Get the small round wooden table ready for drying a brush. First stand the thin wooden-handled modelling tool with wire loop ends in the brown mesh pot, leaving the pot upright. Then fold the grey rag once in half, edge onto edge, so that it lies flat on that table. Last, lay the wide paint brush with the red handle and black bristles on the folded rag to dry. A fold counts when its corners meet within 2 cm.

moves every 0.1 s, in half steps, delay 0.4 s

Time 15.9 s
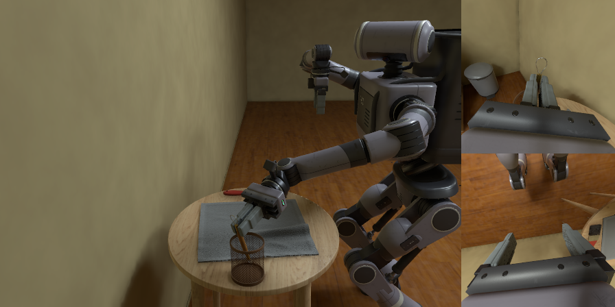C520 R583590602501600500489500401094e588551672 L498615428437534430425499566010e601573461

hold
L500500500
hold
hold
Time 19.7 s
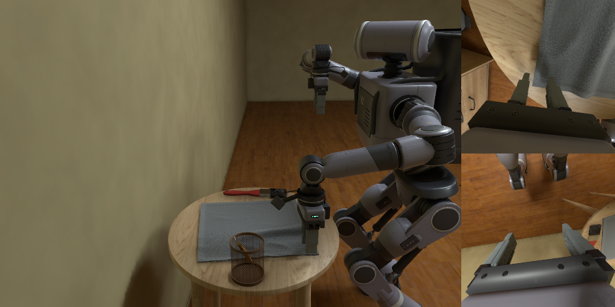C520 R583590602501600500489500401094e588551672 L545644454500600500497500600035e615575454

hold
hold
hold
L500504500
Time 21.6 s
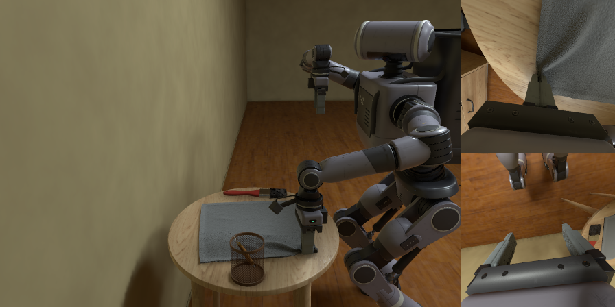C520 R583591602501600500489500401094e588551672 L544647455500600499497501600005e614576454

L498448558484500499500
L498452564482502499500
L497464568480502498500
L498476570480500498500
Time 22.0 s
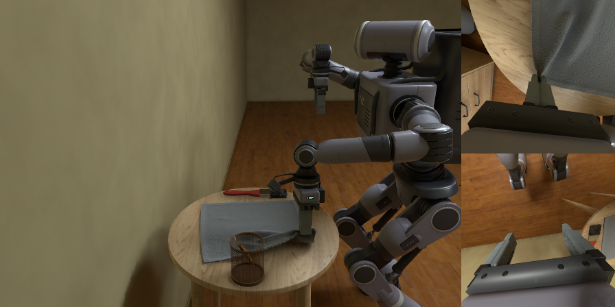C520 R583590602501600500489500401094e588551672 L544636463499600491497509600005e614574454

L499488577479500500500e449470531
L498498579477500500500
L498500579477500500500
L498506579478502498500
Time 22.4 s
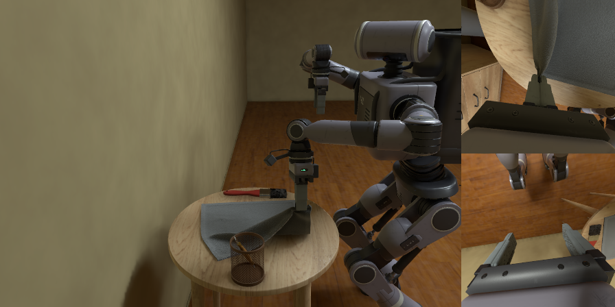C520 R583590602501600500489500401094e588551672 L543626477500597477498523597005e609570457

L499514575479502500500
L500526571481500501500
L499536566482500499500
L497542562484500499500e441508573
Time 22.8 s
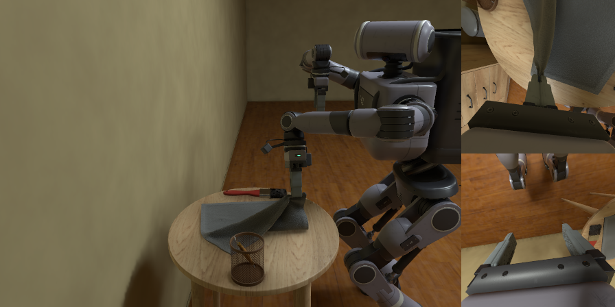C520 R583590602501600500489500401094e588551672 L543626494501592461498539592005e596564465

L499544554485502500500e451510567
L499540546487502500500
L498536535489500501500
L498532527492500500500
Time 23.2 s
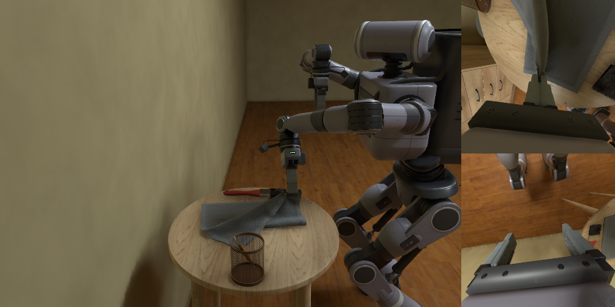C520 R583590602501600500489500401094e588551672 L543632509501585447499553585005e582564479

L501524519
L501516511498500501500
L501508504
hold
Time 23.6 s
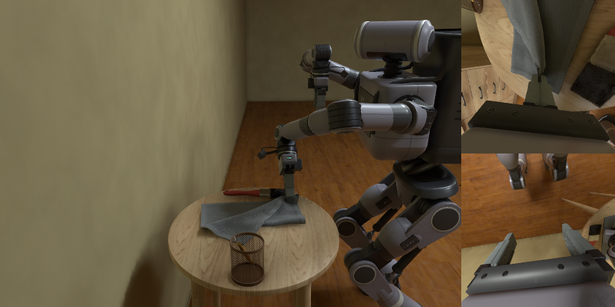C520 R583590602501600500489500401094e588551672 L543640518501580440500560580005e573567492

hold
L500500500500500500531
hold
hold
